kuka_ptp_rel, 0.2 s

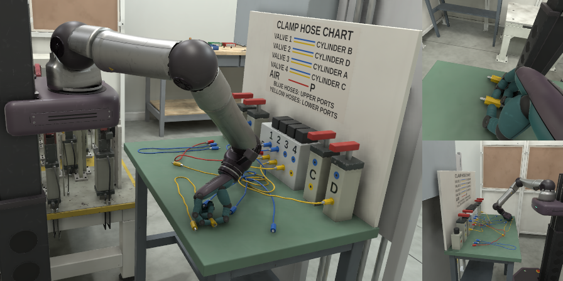R joints 63 89 47 89 97 -93 48, 312 -287 857, -13 -47 -87, -96 27 0, 1, tips 18 34 105, 19 57 106, 6 44 73, -10 40 64, -21 39 58. Torso joints 847. Base. Camera -162 -1027 1393, 49 81 -33, 86 -50 7

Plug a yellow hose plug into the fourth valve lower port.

PTP_REL {A1 -0.05, A2 -0.01, A3 0.05, A4 0.03, A5 0.04, A6 -0.04, A7 0.07}
GRIP(0.0)
SET_thumb({thumb_x 0.4, thumb_y 3.0, thumb_z -1.5})
SET_index({index_x 0.2, index_y -2.7, index_z -1.3})
SET_middle({middle_x 0.0, middle_y 0.1, middle_z -1.3})
SET_ring({ring_x 0.0, ring_y 0.0, ring_z -1.2})
